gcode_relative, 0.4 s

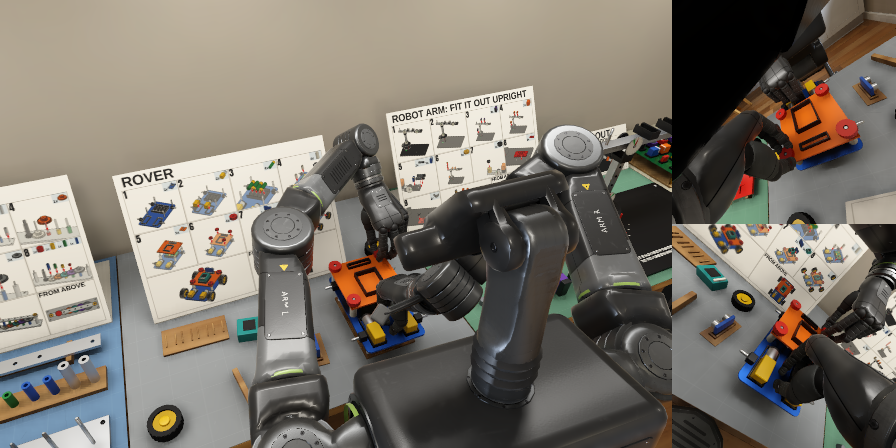R 329 -11 65, 1 1 -100, 99 15 1, 0, tips 16 36 124, 16 59 125, 7 44 74, -9 40 67, -21 39 60. L 483 -47 100, -10 -2 -99, 97 22 -10, 11, tips 16 -33 125, 22 -58 126, 3 -59 127, -10 -40 66, -22 -39 60. Base. Camera -156 249 758, 73 -23 -64, -30 -95 0

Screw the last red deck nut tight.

T1 G91 G1 X0.0 Y0.0 Z0.0 A0.0 B0.0 C0.0 S3.1
T1 M100 (thumb) -1.0 0.9 -1.1
T1 M100 (index) 0.8 -1.7 0.3
T2 G91 G1 X0.0 Y0.0 Z0.0 A0.0 B0.0 C0.0 S0.0
